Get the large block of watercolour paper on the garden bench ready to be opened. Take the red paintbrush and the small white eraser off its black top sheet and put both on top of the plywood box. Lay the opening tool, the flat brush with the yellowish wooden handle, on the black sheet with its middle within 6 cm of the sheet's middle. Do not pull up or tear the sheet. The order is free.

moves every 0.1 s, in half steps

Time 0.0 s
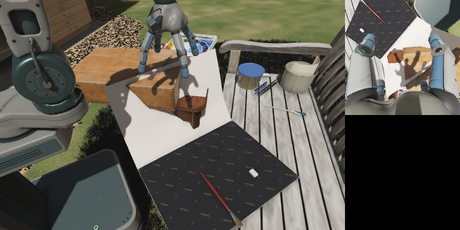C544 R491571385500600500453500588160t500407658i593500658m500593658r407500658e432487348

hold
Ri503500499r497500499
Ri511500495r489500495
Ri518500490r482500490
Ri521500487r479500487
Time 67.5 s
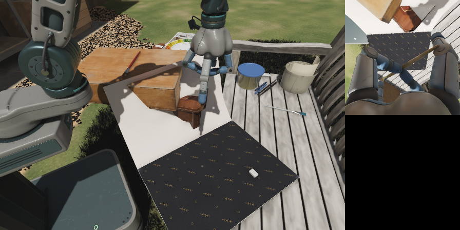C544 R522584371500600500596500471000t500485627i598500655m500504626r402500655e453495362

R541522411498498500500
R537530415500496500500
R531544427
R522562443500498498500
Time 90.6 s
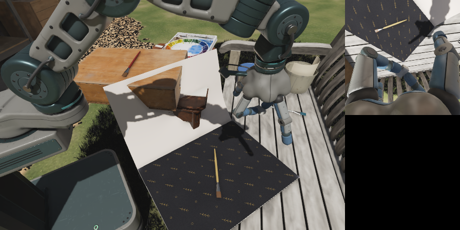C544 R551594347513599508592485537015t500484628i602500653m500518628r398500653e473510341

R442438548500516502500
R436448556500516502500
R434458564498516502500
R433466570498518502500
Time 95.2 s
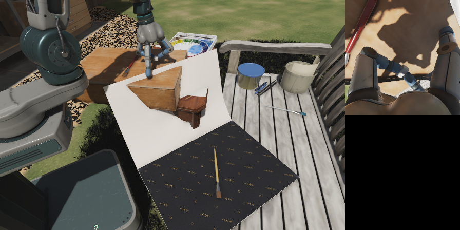C544 R476599435514599496596485476015t500484628i613500647m500517628r387500647e429492393

R500506502
R500508500
R500508500
R500506500
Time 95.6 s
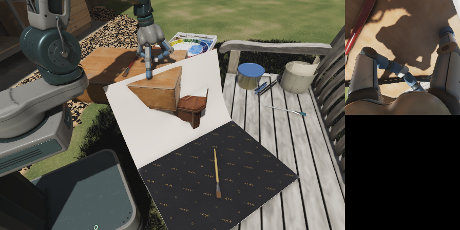C544 R476601435514599496596485476015t500484628i613500647m500517628r387500647e429492394

R500504500
R500506498
R500506500
R500506500
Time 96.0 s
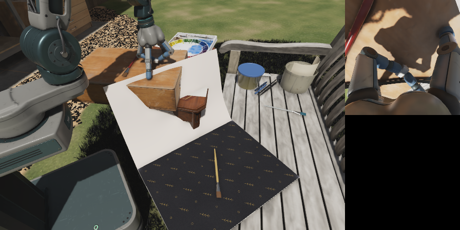C544 R476602435514599496596485476015t500484628i613500647m500517628r387500647e430493395

R500506500
R500506500i504500497r499500499
R500506500
R500500500i504500497r499500499
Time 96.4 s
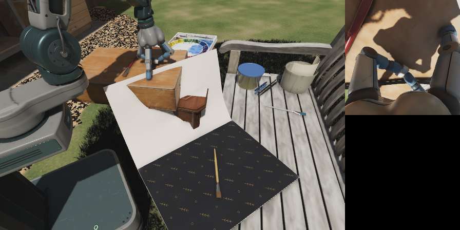C544 R476602435514599496596485476015t500484628i616500644m500517628r385500646e430493395

Ri504500497r499500499
Ri504500497
Ri504500497r499500499
hold
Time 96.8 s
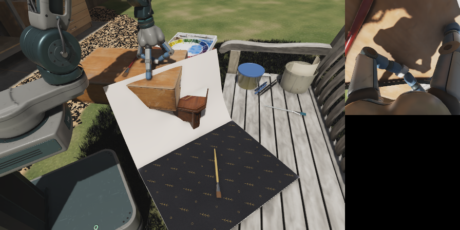C544 R476602435514599496596485476015t500484628i621500641m500517628r384500645e430493395

hold
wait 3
R500502500
R500504500
hold
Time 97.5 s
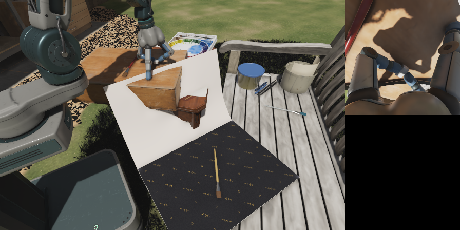C544 R476603435514599496596485476015t500484628i622500640m500517628r383500645e430493395

R500502500i501500499r499500499
R500502500
Rr499500499
R500502500i501500499r499500499
Ri501500499r499500499
Rr499500499
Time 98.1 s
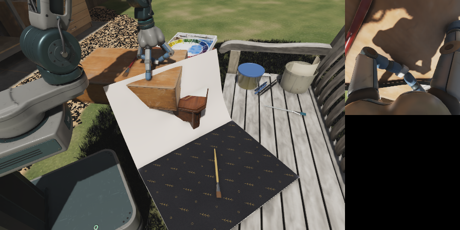C544 R476603435514599496596485476015t500484628i624500638m500517628r381500642e430493396

R500502500i501500499r499500499
hold
R502502498
R502502498
hold
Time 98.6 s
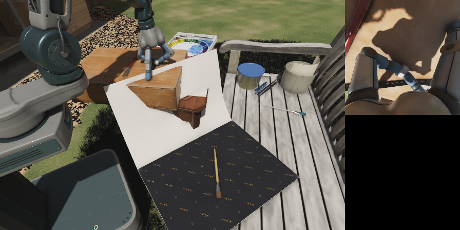C544 R476603435514599496596485476015t500484628i624500638m500517628r380500641e431493396

R500502500
hold
R500502500
hold
R500502500
hold
R500502500i501500499r499500499
hold
R500502500i501500499r499500499
Ri501500499r499500499
Rr499500499
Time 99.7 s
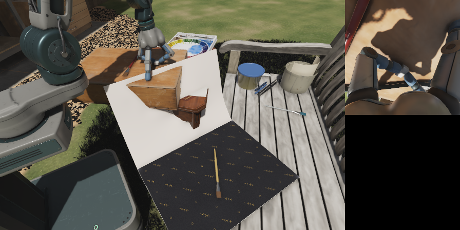C544 R476604435514599496596485476015t500484628i626500636m500517628r377500638e431493396

Rr499500499
Rr499500499
Rr499500499
Rt500501500m500499499
Rt500499500m500501500r501500501
Rt500497500m500503500r501500501
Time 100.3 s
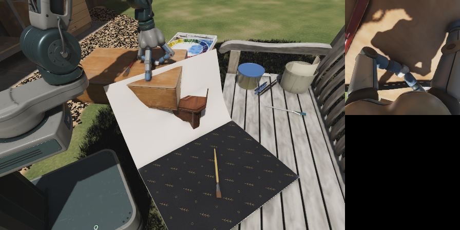C544 R476604435514599496596485476017t500483628i626500636m500519628r376500638e431493396

Rt500495500m500505500
Rt500492499i499500501m500507499
Rt500495500m500504500
Ri499500502
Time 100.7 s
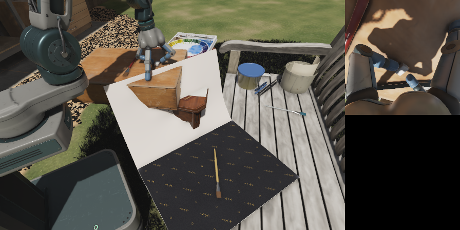C544 R476604435514599496596485476030t500476627i625500637m500524628r376500638e431493396

hold
Rr501500501
hold
Ri500500499
R500498500i499500501
R500494500
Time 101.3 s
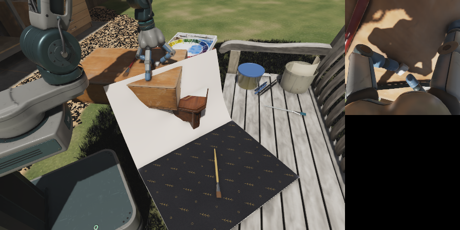C544 R476604435514599496596485476030t500476628i625500637m500525628r376500638e431493396

R502490500r499500500
R500484500
R500478500
R500470500
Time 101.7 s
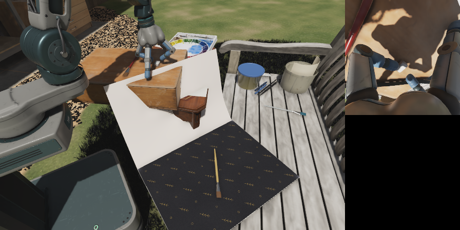C544 R476601435514599496596485476030t500476628i624500638m500525628r376500638e430492394

R500462500
R500454500
R500448500
R500462500
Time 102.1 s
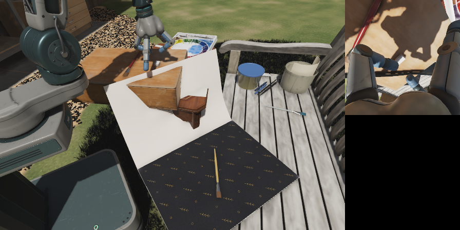C544 R476592435514599496596485476030t500476628i624500638m500525628r376500638e426490390

hold
hold
hold
hold
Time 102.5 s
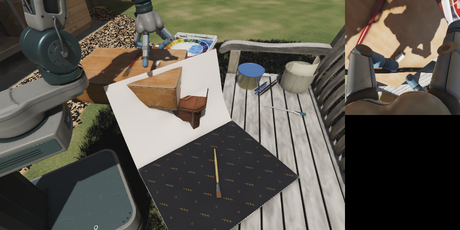C544 R476590435514599496596485476030t500476628i624500638m500525628r376500638e426490390

R500480494500500502500t500491501m500509500
R503460486502500504500t500484518m500519524
R505448470502500506500t500469529m500525527
R506448456502500506500t500464524m500537523
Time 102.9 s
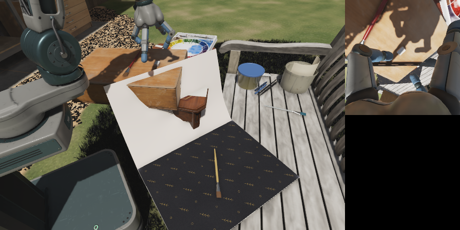C544 R477582431512599497596488477076t500450652i624500638m500546651r376500638e424489385

R508452444502500508500t500462511m500535510
R508456434502500508500t500464502m500542504
R509464426502500508500m500529501
R507470424502500508500t500487499m500518499
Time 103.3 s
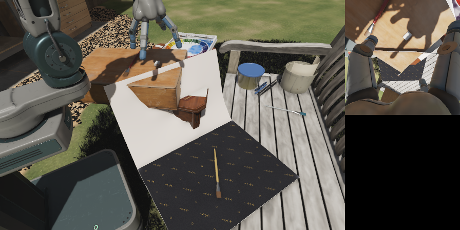C544 R478573417507600499597493477160t500409658i624500638m500590658r376500638e422487374

R509476426502502508500
R511480432500502508500t500499500
R508486438500500508500
R506492448500500506500
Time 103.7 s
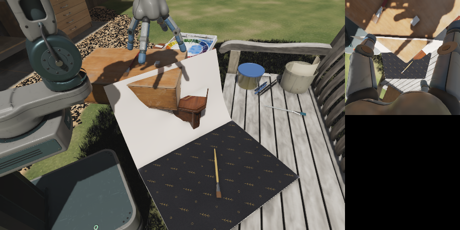C544 R480569403501600500597499476160t500406657i624500638m500594657r376500638e420486366

R503498468500500504500
R500500490500500502500
R500500500
hold
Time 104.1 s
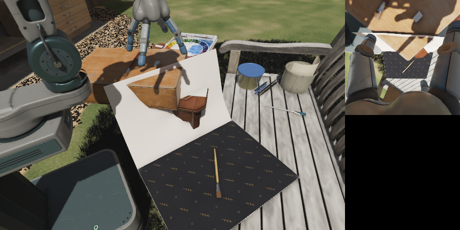C544 R480569401500600500597500476160t500406657i624500638m500594657r376500638e420486364

hold
hold
hold
hold
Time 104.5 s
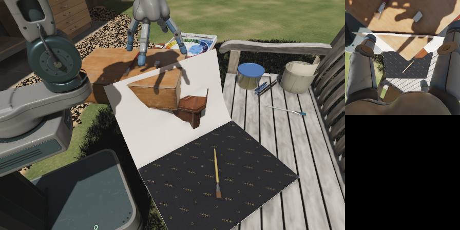C544 R480569401500600500597500476160t500406657i624500638m500594657r376500638e420486364

hold
hold
hold
hold
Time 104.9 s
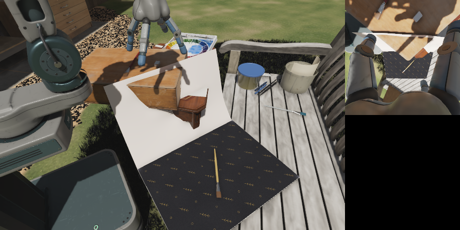C544 R480569401500600500597500476160t500406657i624500638m500594657r376500638e420486364

done
